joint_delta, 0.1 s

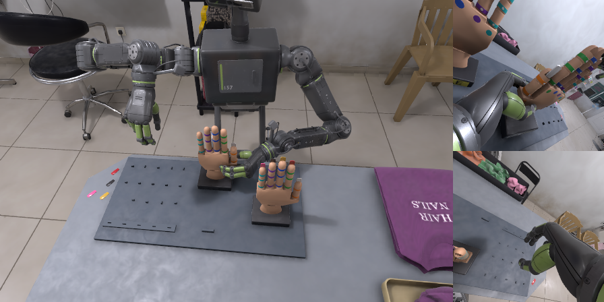R joints 129 59 -95 114 -91 94 -114, 435 -257 277, -4 3 -100, 97 -22 -5, 40, tips 15 20 124, 24 75 126, 6 74 125, -10 40 66, -22 39 59. L joints 28 34 -49 123 37 -26 93, 411 -58 103, -9 -99 -15, -100 9 -1, 22, tips 15 -29 124, 23 -66 126, 7 -66 125, -11 -43 56, -22 -41 51. Torso joints 329. Base. Camera 1028 -11 871, -66 -4 -75, -2 100 -4

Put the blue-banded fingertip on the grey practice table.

R516435531517507505542501t500500500i500500500m500499500l500500500 L499500497498500500498485t500472489i498518494m499515494r500500500l500500500 B500500500
